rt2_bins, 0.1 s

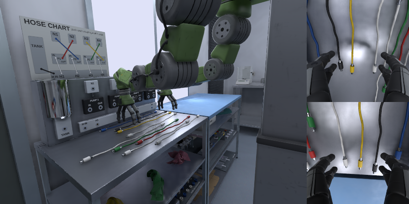R 554 -390 908, -10 0 -99, 99 -1 -10, 112, tips 19 -64 147, 18 64 147, -18 64 147, -18 -64 147. L 556 -3 909, -10 1 -99, -99 0 10, 113, tips 18 64 147, 18 -64 147, -18 -64 147, -18 64 147. Base. Camera -95 548 1163, 63 -75 -18, -77 -63 -5

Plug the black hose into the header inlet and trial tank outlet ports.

0 132 127 126 127 126 128 58 128 129 128 128 124 128 128 125 128 128 131 128 132 128 126 129 126 127 57 128 127 128 128 131 128 128 131 128 128 125 128 128 128 128
